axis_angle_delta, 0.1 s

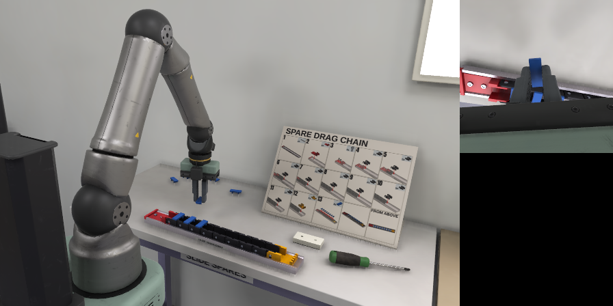R 454 28 77, 0 0 -100, 26 -96 0, 15. Base. Camera -469 -567 603, 83 45 -32, 48 -88 2

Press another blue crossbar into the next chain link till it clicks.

position: -2.4 -3.0 -0.1; rotation: -0.05 0.03 -1.00 8.6; gripper: 0.0
base: 0.0 0.0 0.0
